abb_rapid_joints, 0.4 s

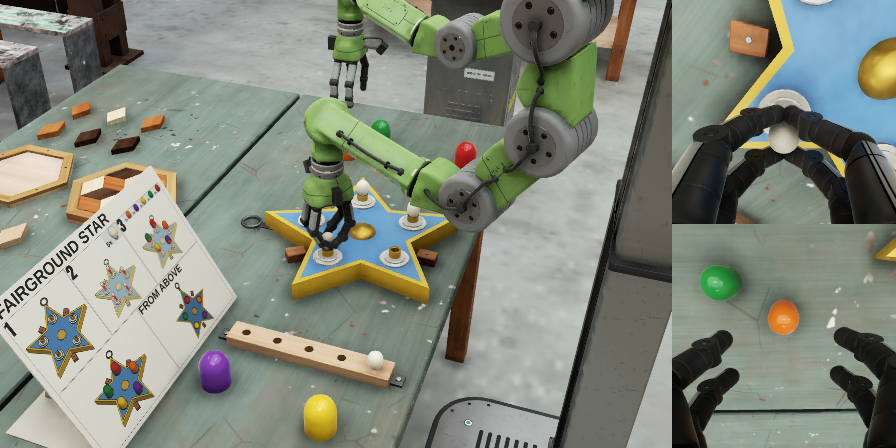R joints 22 19 33 54 131 134 19, 559 -388 176, 0 0 -100, 0 100 0, 82, tips 18 -49 147, 18 49 147, -18 49 147, -18 -49 147. L joints -19 -7 30 79 133 129 -162, 444 75 87, 0 1 -100, -70 -71 0, 0, tips 18 6 146, 18 -6 146, -18 -6 146, -18 6 146. Torso joints 830. Base. Camera 30 1187 941, 28 -77 -57, -94 -34 0
T_ROB_R: MoveAbsJ [21.7,19.1,32.8,53.6,130.6,133.6,18.9], vmax, fine, tool0;
T_ROB_R: g_MoveTo 81.6;
T_ROB_R: Set_thumb [18.4,-49.0,146.6];
T_ROB_R: Set_index [18.4,48.6,146.8];
T_ROB_R: Set_middle [-18.4,48.6,146.8];
T_ROB_R: Set_ring [-18.4,-48.7,146.8];
T_ROB_L: MoveAbsJ [-18.9,-7.2,30.2,79.5,133.4,128.7,-162.0], vmax, fine, tool0;
T_ROB_L: g_MoveTo 0.0;
T_ROB_L: Set_thumb [18.5,5.7,145.7];
T_ROB_L: Set_index [18.4,-6.5,146.3];
T_ROB_L: Set_middle [-18.4,-5.7,145.5];
T_ROB_L: Set_ring [-18.4,6.4,145.6];
Set_torso [830.2];
Set_base [0.0,0.0,0.0];

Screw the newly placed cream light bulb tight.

T_ROB_R: g_MoveTo 81.9;
T_ROB_R: Set_thumb [18.4,-49.2,146.6];
T_ROB_R: Set_index [18.4,49.0,146.8];
T_ROB_R: Set_middle [-18.4,49.0,146.8];
T_ROB_R: Set_ring [-18.4,-49.0,146.8];
T_ROB_L: g_MoveTo 24.7;
T_ROB_L: Set_thumb [18.3,20.8,146.6];
T_ROB_L: Set_index [18.4,-20.2,146.2];
T_ROB_L: Set_middle [-18.4,-21.3,146.2];
T_ROB_L: Set_ring [-18.4,20.0,146.4];
